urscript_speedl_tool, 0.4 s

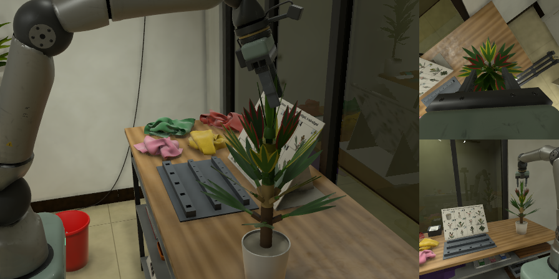R 128 248 862, 33 94 -9, -24 -1 -97, 57. Base. Camera 703, -1 37 93, 100 2 0

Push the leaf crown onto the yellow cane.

speedl(in_tool([-0.007, -0.001, 0.021, 0.00, 0.00, 0.00]), a=5)
rq_move(145)
set_base([0.000, 0.000, 0.000])
